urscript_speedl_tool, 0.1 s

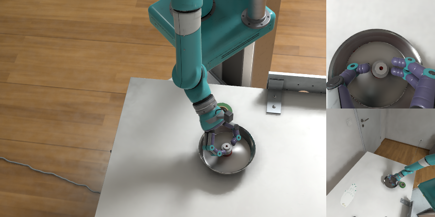R 69 1144 599, 41 68 -61, -72 -17 -67, 32, tips 0 -23 108, 10 23 109, -10 23 110. Camera 1181, -8 84 54, 100 9 0

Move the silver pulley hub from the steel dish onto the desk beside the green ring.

speedl(in_tool([-0.007, -0.003, -0.002, 0.00, 0.00, 0.00]), a=5)
rq_move(212)
set_thumb([0.000, 0.000, 0.000])
set_index([0.000, 0.030, 0.001])
set_middle([0.000, 0.015, 0.001])
